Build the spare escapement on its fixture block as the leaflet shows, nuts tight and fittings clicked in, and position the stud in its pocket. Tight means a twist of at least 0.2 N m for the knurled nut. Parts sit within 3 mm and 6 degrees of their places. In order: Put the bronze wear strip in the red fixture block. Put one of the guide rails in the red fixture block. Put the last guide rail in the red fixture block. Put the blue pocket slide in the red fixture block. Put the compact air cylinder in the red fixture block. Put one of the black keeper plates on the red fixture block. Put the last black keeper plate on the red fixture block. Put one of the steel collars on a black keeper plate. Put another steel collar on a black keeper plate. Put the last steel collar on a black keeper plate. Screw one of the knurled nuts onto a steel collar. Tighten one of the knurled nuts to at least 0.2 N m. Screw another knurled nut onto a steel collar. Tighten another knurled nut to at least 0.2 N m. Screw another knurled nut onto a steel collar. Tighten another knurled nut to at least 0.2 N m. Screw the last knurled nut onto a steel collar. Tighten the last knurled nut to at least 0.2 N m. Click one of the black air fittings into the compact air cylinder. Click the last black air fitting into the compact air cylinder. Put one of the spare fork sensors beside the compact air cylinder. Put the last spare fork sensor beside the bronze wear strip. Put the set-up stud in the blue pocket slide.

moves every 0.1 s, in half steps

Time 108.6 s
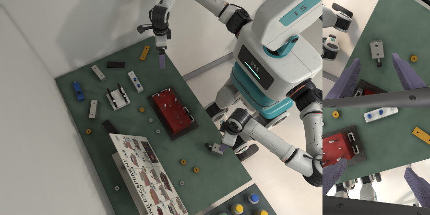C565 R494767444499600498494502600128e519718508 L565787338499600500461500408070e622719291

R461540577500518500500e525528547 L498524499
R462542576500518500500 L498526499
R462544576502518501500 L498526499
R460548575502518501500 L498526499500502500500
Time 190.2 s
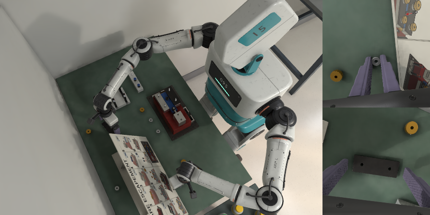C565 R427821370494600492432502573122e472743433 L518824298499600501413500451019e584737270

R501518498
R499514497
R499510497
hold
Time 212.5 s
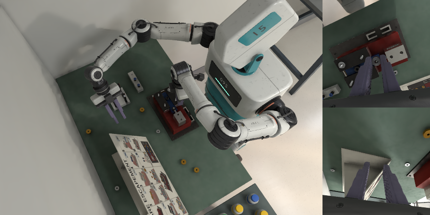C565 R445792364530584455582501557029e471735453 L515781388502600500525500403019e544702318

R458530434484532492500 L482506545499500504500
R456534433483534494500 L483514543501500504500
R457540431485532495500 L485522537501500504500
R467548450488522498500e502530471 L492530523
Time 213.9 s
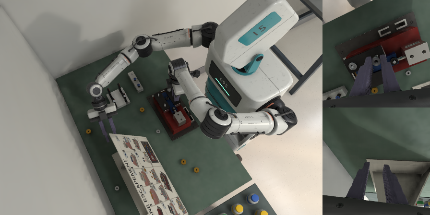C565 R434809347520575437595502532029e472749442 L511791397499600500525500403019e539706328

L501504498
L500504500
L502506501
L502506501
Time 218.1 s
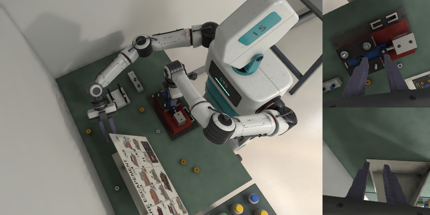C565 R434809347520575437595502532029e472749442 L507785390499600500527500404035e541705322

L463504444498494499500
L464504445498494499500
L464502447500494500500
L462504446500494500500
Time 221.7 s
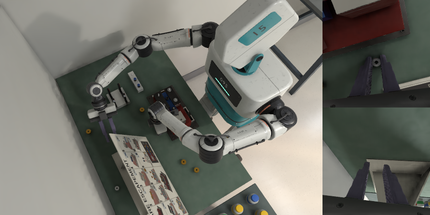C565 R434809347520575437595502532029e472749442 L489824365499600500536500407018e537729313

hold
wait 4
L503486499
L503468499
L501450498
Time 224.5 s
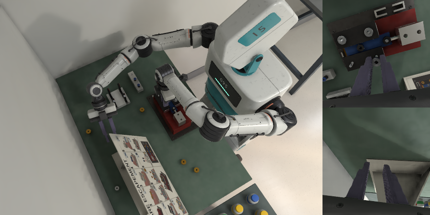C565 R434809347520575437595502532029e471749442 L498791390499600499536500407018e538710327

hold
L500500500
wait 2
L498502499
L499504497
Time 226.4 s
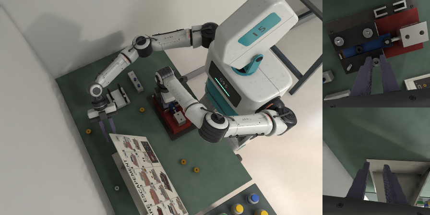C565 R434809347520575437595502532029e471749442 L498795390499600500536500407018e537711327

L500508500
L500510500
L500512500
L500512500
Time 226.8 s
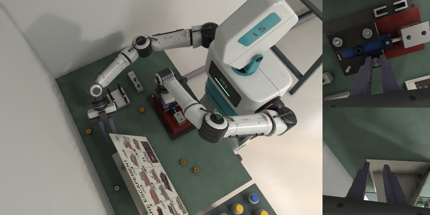C565 R434809347520575437595502532029e471749442 L498797390499600500536500407018e537712327

L500510500
L500508500499500502500
L500506500
hold
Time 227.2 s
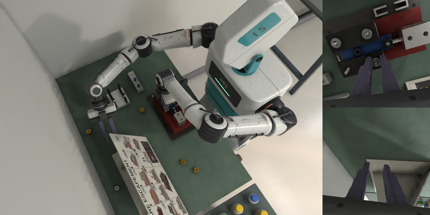C565 R434809347520575437595502532029e471749442 L498798390498600499536500407018e537713327

hold
L499502502500502500517
hold
L500502500500500500500
hold
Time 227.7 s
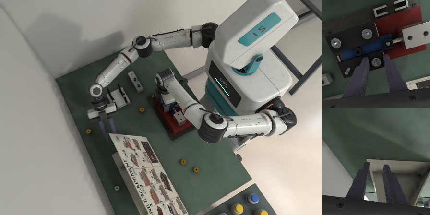C565 R434809347520575437595502532029e471749442 L498798390498600499535500406034e537713327

hold
hold
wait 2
L500482500
L499458502500498500500
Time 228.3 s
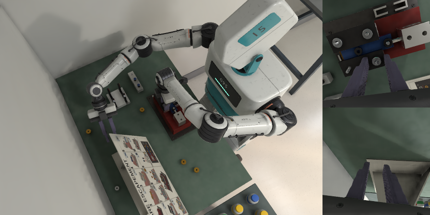C565 R434809347520575437595502532029e471749442 L498796390498600499536500407035e537712327

L498434499500496500500
L500422494500494500500
L509422480500490500500
L521432465500482500510
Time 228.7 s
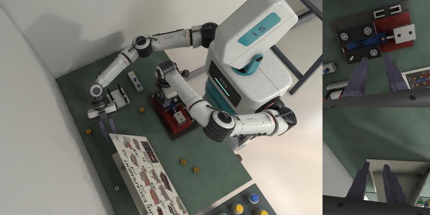C565 R434809347520575437595502532029e471749442 L499779387498600499542500409035e541705325

L534454446501476498500
L540476429499470497500
L543490422498468499500
L543494422500468500500
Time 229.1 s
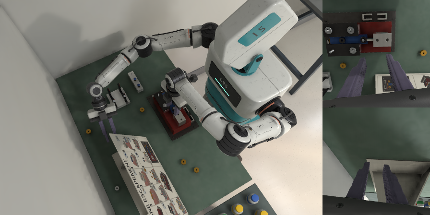C565 R434809347520575437595502532029e471749442 L508774372498600499561500421045e550698312

L542496424501468498500
L540496423499468497500e554484443
L542496424499468497500
L543496426500468500500
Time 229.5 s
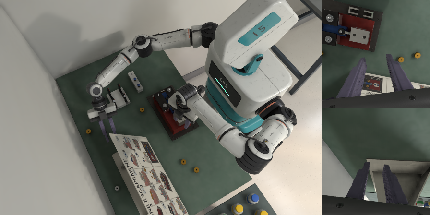C565 R434809347520575437595502532029e471749442 L516773355498600499579501439045e563695297

L544496424500468500500
L544494424499470497500
L544494424499470497500
L543492422498468499500
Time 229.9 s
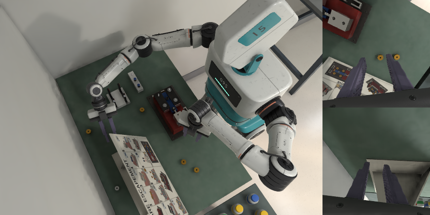C565 R434809347520575437595502532029e472749442 L526772338499600499591501459045e578696285

L543494422498468499500
L543494426499470497500
L539496433501472498500e569514474
L534496440500476500500
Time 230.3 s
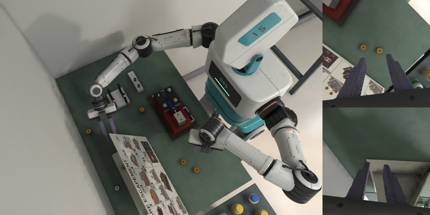C565 R434809347520575437595502532029e472749442 L534771322499600499598501481045e595700277

L527496454498482499500
L519498471499488497500
L507500486499494497500
L502500494498498499500
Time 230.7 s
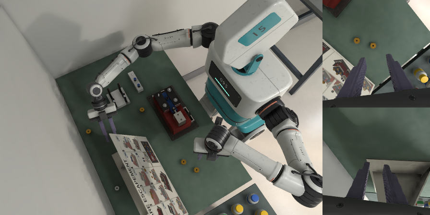C565 R434809347520575437595502532029e472749442 L538770317500600499599500489045e602703275

hold
hold
hold
L500506500
R500498500e498502506 L500516500e500514500
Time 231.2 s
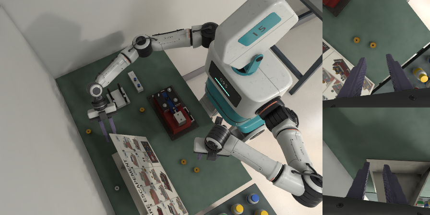C565 R434809347520575437595502532029e471749442 L538771317500600498599500489045e602702275

Re497510508 L500524500e502524501
Re497516508 L500528500e499530502
Re498514506 L498530499e500530500
Re499514504 L500528500e500530500
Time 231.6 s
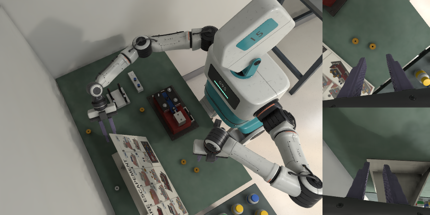C565 R434809347519575437595502532029e471752443 L538777317500600498599500489045e602709275

R500500500e499512504 L500522500e500524500
R500502500 L500514500
hold
hold
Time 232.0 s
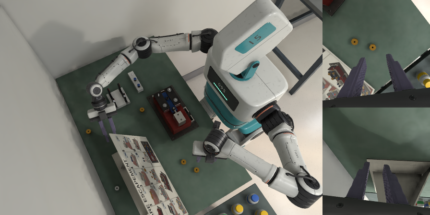C565 R434809347520575437595502532029e471753444 L538780317500600498599500489045e602712275

hold
hold
hold
Re501510503
Re502522501
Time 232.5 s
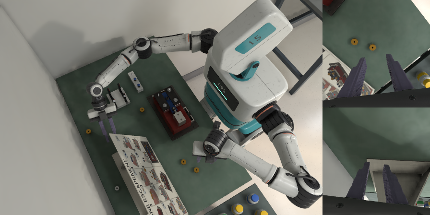C565 R434809347519575437595502532029e471754444 L538780316500600498599500489045e602712275

Re503526499
Re504524499
Re504526499
Re505526498
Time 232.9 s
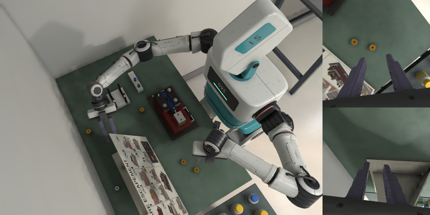C565 R434809347520575437595502532029e472760443 L538780316500600498599500489045e602712275

hold
hold
hold
R499500502 B499500501
R498500506500502500500 B499500503
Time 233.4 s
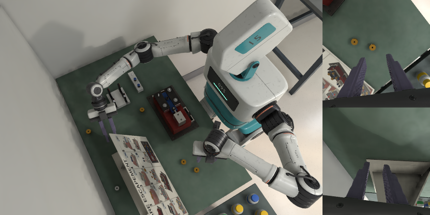C565 R434809347520575437595502532029e472762443 L538780316500600498599500489045e603712275

R497500509 L505500498500498500500 B499500507
R494500511500502500500 L508500496500496500500 B499500511
R493500512500502500500 L510500495 B499500514
R491500518500504500500 L510500495500498500500 B499500517
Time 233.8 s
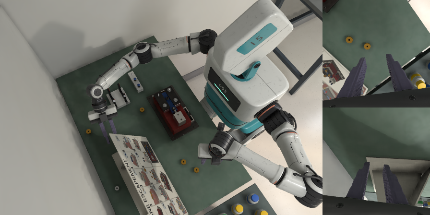C565 R435809344521575437594502534029e471762442 L543780314500600498600500495045e608713275

R488500525500506500500 L509502495500498500500 B498500519
R485500533500506500500 L506502496500498500500 B498500520
R484500537500506500500 L505500498500498500500 B498500521
R481500538500508500500 B498500521
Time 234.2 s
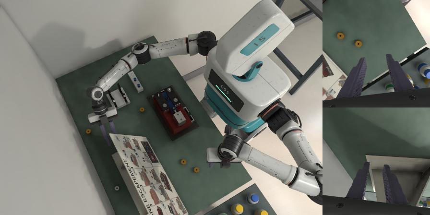C565 R436809342521575438594502535029e469762441 L551780311500600498600500503045e619714277

R481500540500508500500 B498500520
R483500540500508500500 B498500519
R483502538500508500500 L497500501 B499500517
R485500537500506500500 L496500503 B499500515
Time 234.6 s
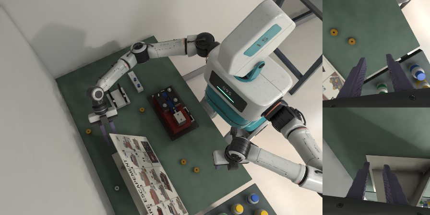C565 R436809342521575438594503534029e467763443 L557780310500600498600500508045e627714279

R485500535500506500500 L494500503500502500500 B499500512
R488500530501506498500 L492500502 B499500508
R491500525 L491500504500502500500 B500500504
R493500521500502500500 L489500503500504500500
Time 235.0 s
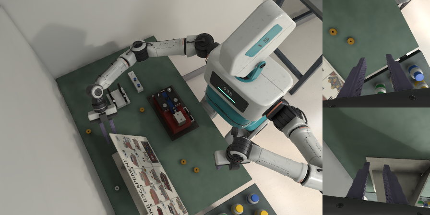C565 R435809345520575438594502533029e466763446 L557780310500600498600500509045e629713281

R492500518500504500500 L492500502 B500500501
R495500513 B499500503
R498500508 B499500504
R496500507500502500500 L503500499 B499500506
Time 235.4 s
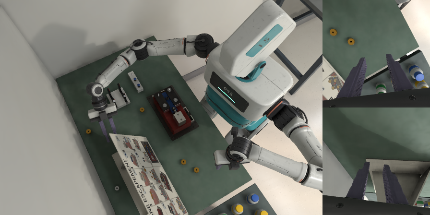C565 R435809346520575437595502532029e467763448 L557780310500600498600500509045e628713281

R494500510 L504500498 B500500507
R496500511500502500500 L504500498500498500500 B500500509
R495500513500502500500 L504500498 B499500510
R492502516500504500500 L505500499 B498500511
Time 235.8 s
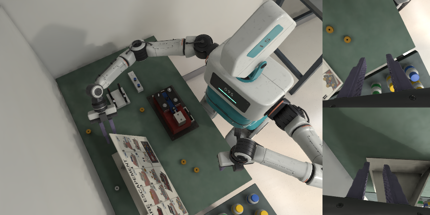C565 R435809345520575437594502533029e466763447 L561780309500600498599500512045e633713282

R492500521500504500500 B499500512
R491500522500504500500 L503500499 B499500513
R488500523500504500500 L503500499500498500500 B499500514
R487500527500506500500 L503500499 B499500515
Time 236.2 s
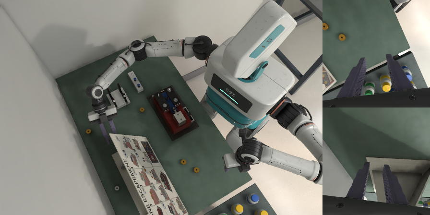C565 R435809344521575437594502534029e465763447 L566780308500600498598501517045e639713284

R487498530500506500500 L503500499 B498500516
R487500530500506500500 L503500499 B498500516
R487500532500506500500 L503500500 B498500517
R485500534500506500500 B499500517
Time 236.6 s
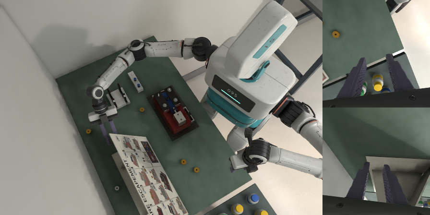C565 R436809343521575438594502534029e464763447 L572780307500600498597501522045e646714287

R485500534500506500500 B499500517
R485500536500506500500 L500500500 B498500517
R484500536500506500500 L502500501 B498500517
R484500536500508500500 B499500517
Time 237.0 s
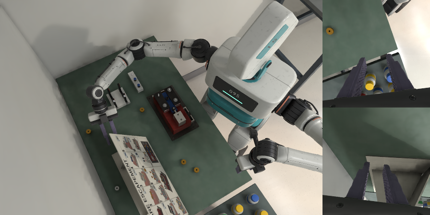C565 R436808343521575437594503534029e463762447 L578780307500600498596501528045e653714291

R484502534500506500500 B499500517
R486502535500506500500 L498500499 B498500516
R485500535500506500500 B498500516
R485498535500506500500 L499500501 B499500515
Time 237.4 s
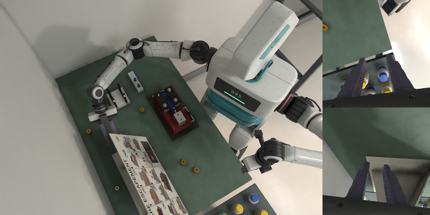C565 R436809343521575437594503534029e463761448 L584780307500600498595501532045e659714295

R486500533500506500500 B499500514
R487500531500506500500 L497500500 B499500513
R488500530500506500500 L497500500 B499500512
R489502528501506499500 L497500500 B499500511
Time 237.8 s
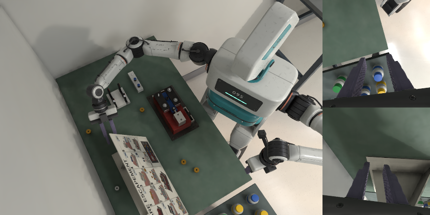C565 R435809344520575437594503533029e462759449 L587780307500600498593501536045e663714298

R489502525 L496500499 B499500510
R491498523500504500500 L496500501500502500500 B499500508
R492500521 L496500501 B499500507
R492500518500504500500 L496500501 B499500506
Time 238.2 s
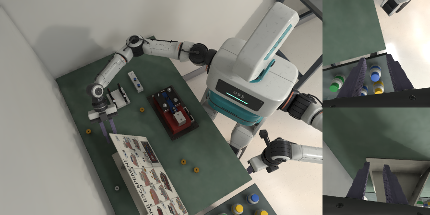C565 R435809345520575437594502533029e462758450 L589780307500600498593501538045e665713300

R492500515 L496500498 B500500504
R495500513500502500500 L496500498500502500500 B500500502
R495500510 L494500500
R497500508499502499500
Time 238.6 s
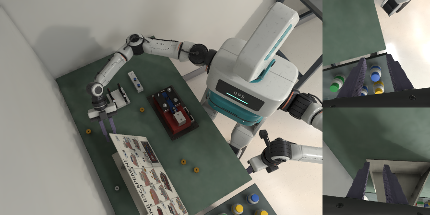C565 R434809347519575437595502532029e463757452 L588780307500600498593501537045e665713300

L497500500
R500500503
hold
hold
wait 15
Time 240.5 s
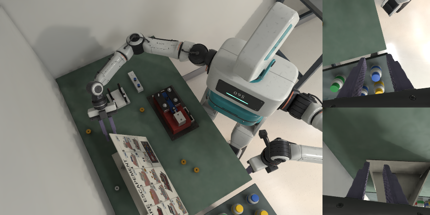C565 R434809348519575437595502531029e463757452 L588780307500600498593501537045e665713300

R498500491499500499500
R495502480496500498500
R493504466493500498500
R490504460493500498500
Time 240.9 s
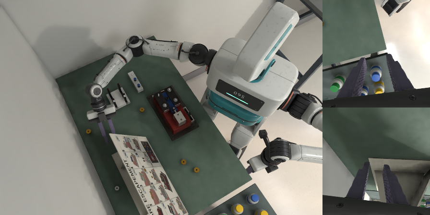C565 R433809344520573435595502531029e462759449 L588780307500600498593501537045e665713300

R490504457493498498500
R489504456493498498500
R489504456492500497500
R486502456490500498500
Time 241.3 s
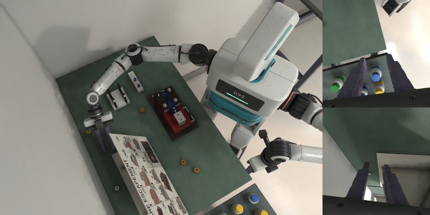C565 R431810334523569431595502533029e461763440 L588780307500600498593501537045e665713300

R488502457490500498500
R490502457493500498500
R493504457493500498500
R496506457490500498500
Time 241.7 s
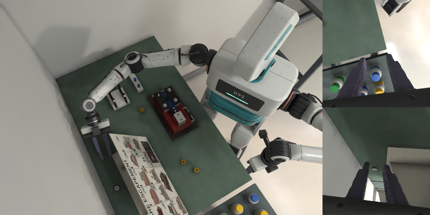C565 R429810324524564427594502533029e461766430 L588780307500600498593501537045e665713300

R500506456490500498500
R505506458490500498500
R507506458489502497500
R512510459489502497500
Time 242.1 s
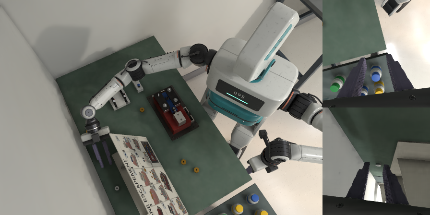C565 R430811315526557422594502533029e462770422 L588780307500600498593501537045e665713300

R516512461490500495500
R519510461490500495500
R519508461489500497500
R519508461490500498500
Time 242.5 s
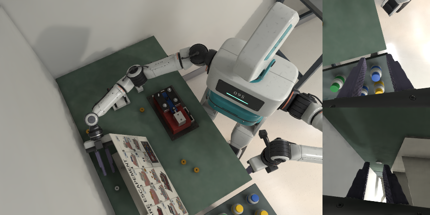C565 R433814306528550418594502533029e464774417 L588780307500600498593501537045e665713300

R516508464490500498500
R513506469492502497500
R509506478494502497500
R506504486496500498500
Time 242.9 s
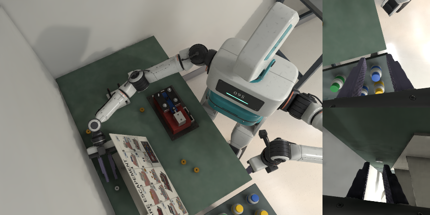C565 R437815300528544415595502532029e466777412 L588780307500600498593501537045e665713300

R502502493
hold
hold
hold
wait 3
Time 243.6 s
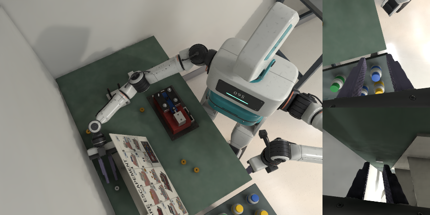C565 R437815299528543414595502532029e466777411 L588780307500600498593501537045e665713300

R499500499
hold
hold
hold
R503500497
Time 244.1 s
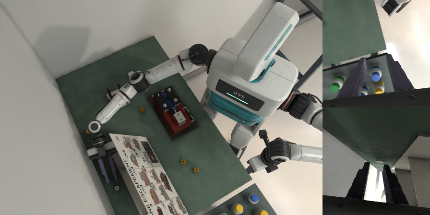C565 R437815299528543414595502532029e466777411 L588780307500600498593501537045e665713300

R505502493
R507504490500498500500
R509504486497498500500
R511504485
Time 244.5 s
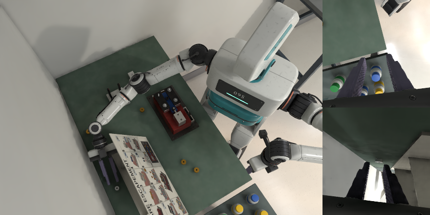C565 R438816297529543414594502533029e467778409 L588780307500600498593501537045e665713300

R511504485500498500500
R509504483500498500500
R509504483
R508506485
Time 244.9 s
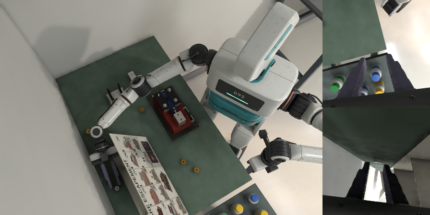C565 R441817293530542415594502534029e468778405 L588780307500600498593501537045e665713300

R506508486499500499500
R508508488
R506508489
R503506492
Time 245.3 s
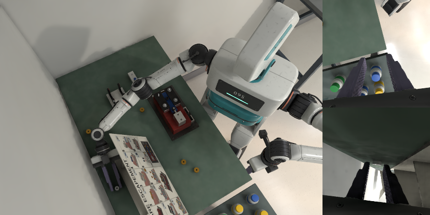C565 R442818290531541414594502534029e470779402 L588780307500600498593501537045e665713300

R502504493
hold
hold
hold
R500500500500500500470
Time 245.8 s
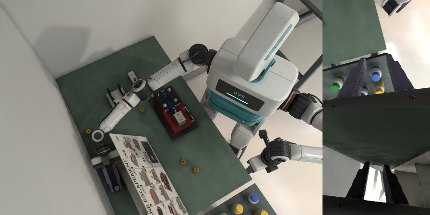C565 R442819289531541414594502534029e470779401 L588780307500600498593501537045e665713300

hold
hold
hold
hold
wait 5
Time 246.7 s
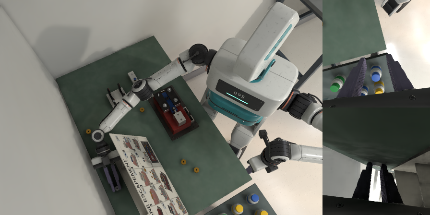C565 R442819289531541414594502534018e470779401 L588780307500600498593501537045e665713300

R497490508
R491480517e485488522
R485476531501498501500
R481474539503498503500
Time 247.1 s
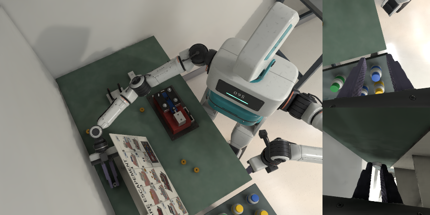C565 R440815294531542415594502535018e468777405 L588780307500600498593501537045e665713300

R478478544504498502500
R478484550
R480484549503500500500
R482486549504500502500
